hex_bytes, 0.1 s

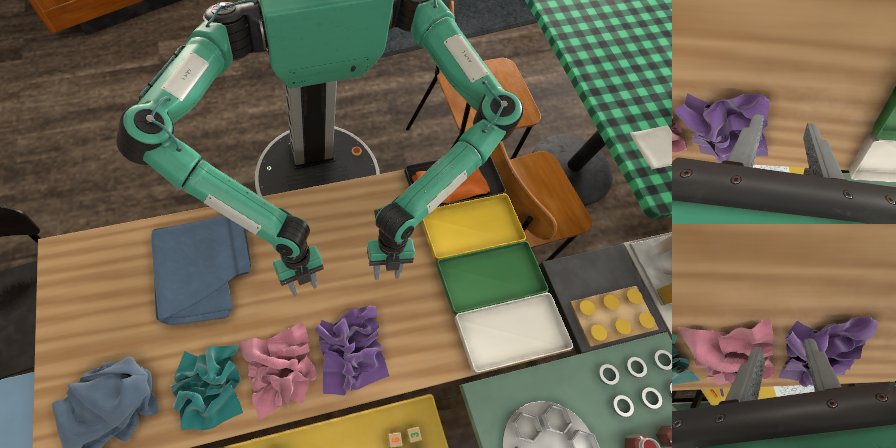R -45 1147 335, 12 95 -28, 92 0 40, 44. L 174 1158 377, 2 96 -28, 100 0 8, 44. Base. Camera 1293, 3 91 41, 100 -3 0

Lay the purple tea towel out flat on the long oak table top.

7FE7F98058008008009A678A77E8E07F48537D498D800800800
